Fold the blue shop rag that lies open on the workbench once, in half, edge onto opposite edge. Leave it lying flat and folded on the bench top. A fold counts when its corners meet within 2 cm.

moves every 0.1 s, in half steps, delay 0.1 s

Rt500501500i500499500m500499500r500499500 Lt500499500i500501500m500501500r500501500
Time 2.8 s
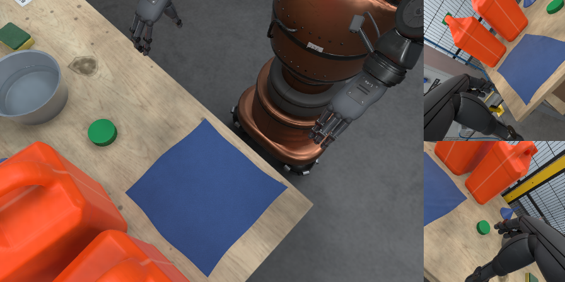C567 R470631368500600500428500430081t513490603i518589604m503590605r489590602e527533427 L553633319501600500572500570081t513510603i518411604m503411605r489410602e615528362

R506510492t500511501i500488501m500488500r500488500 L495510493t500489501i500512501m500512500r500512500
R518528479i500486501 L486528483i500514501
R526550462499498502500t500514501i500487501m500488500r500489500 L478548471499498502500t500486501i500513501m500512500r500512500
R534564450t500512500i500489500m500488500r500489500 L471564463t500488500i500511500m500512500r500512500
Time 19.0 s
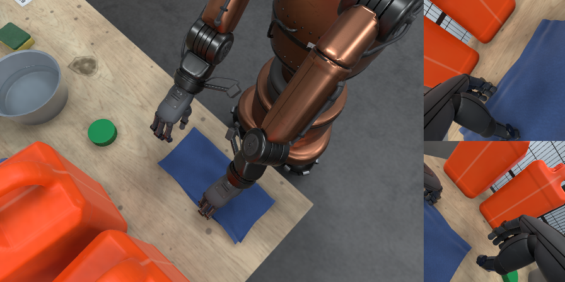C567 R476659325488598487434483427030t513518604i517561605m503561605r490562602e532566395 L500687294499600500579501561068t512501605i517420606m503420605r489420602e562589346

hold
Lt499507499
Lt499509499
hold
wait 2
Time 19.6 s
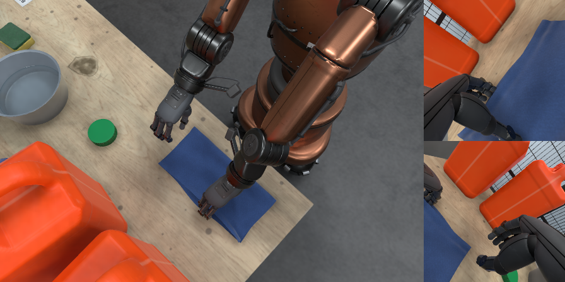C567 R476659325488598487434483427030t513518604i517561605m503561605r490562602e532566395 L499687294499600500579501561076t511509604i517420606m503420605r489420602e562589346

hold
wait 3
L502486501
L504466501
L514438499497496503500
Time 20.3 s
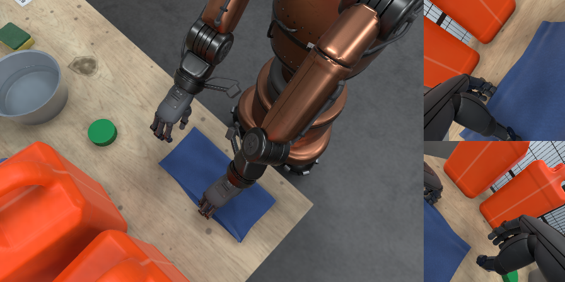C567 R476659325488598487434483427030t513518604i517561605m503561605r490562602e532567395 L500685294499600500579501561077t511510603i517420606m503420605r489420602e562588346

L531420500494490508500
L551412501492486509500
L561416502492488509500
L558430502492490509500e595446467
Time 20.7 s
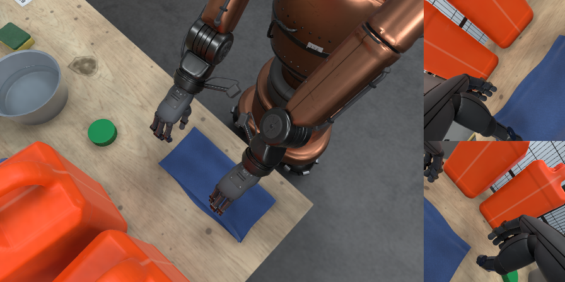C567 R476659325488598487434483427030t513518604i517561605m503561605r490562602e532566395 L509666294493600494573509567077t511510603i517420606m503420605r489420602e580569339

L548448499492492506500e575462479
L530472499
hold
hold
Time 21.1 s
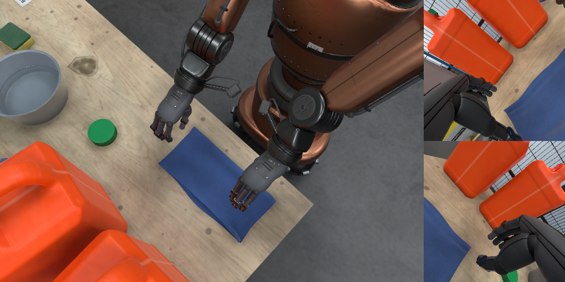C567 R476659326488598487434483427030t513518604i517561605m503561605r490562602e532566395 L516659294490599490571514569077t511510603i517420606m503420605r489420602e590563336

hold
L500498500
hold
hold
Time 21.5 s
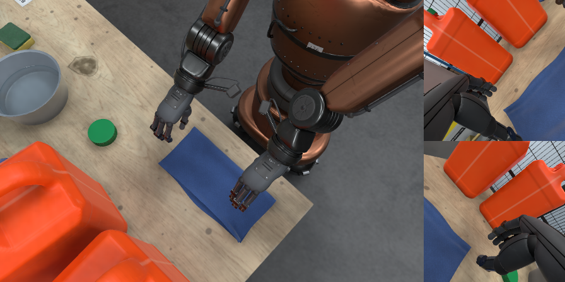C567 R476659325488598487434483427030t513518604i517561605m503561605r490562602e532566395 L516659294490599490571514569077t511510603i517420606m503420605r489420602e590563336

hold
hold
hold
hold
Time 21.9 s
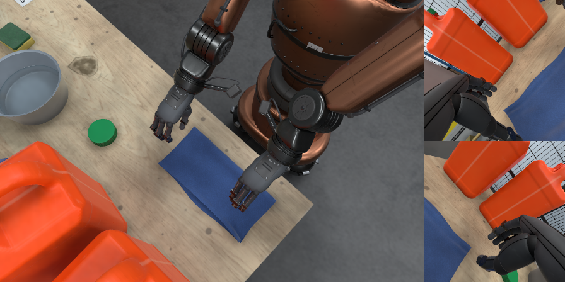C567 R476659325488598487434483427030t513518604i517561605m503561605r490562602e532566395 L516659294490599490571514569077t511510603i517420606m503420605r489420602e590563336

done
